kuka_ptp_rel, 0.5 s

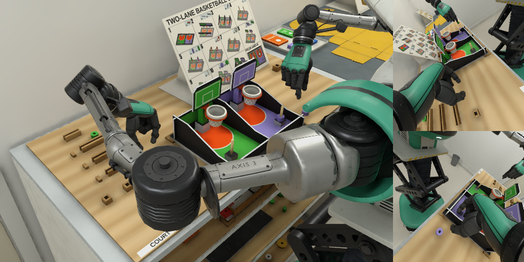R joints 68 66 -62 113 117 -86 -58, 357 -188 111, -17 -5 -98, -26 97 0, 23, tips 15 20 125, 15 74 126, 7 44 74, -9 41 66, -21 39 60. L joints 92 67 -84 83 125 -87 -71, 469 314 130, -14 0 -99, -3 100 0, 14, tips 15 -27 124, 15 -68 125, 7 -44 74, -10 -41 66, -21 -39 59. Torso joints 256. Base. Camera -109 700 707, 57 -54 -62, -69 -72 0

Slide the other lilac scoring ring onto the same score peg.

R: PTP_REL {A1 -6.95, A2 7.18, A3 -1.05, A4 0.94, A5 -1.43, A6 8.14, A7 -4.18}
R: GRIP(23.3)
L: PTP_REL {A1 0.03, A2 0.06, A3 0.01, A4 0.16, A5 -0.02, A6 0.04, A7 0.10}
L: GRIP(13.2)
